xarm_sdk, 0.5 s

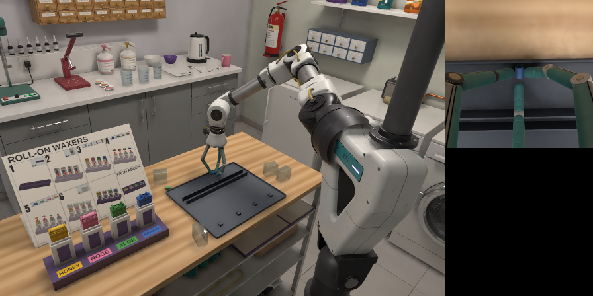R 246 -649 16, 0 0 -100, -100 -7 0, 16, tips 0 -14 199, 13 7 199, -13 7 199. Base. Camera 395 517 811, -13 -86 -49, -99 11 6
arm.set_servo_cartesian([245.6, -649.2, 15.9, -179.9, -0.2, -85.9])
arm.set_gripper_position(77)
arm.move_thumb(0.0, -13.6, 199.4)
arm.move_index(12.6, 7.2, 199.2)
arm.move_middle(-12.8, 7.2, 199.2)
base.move(0.0, 0.0, 0.0)

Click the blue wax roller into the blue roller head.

arm.set_servo_cartesian([245.7, -649.2, 16.2, -179.9, -0.2, -85.9])
arm.set_gripper_position(0)
arm.move_thumb(0.0, -5.2, 196.8)
arm.move_index(2.7, 1.2, 195.8)
arm.move_middle(-2.6, 1.4, 196.3)
base.move(-0.1, -0.2, 0.0)
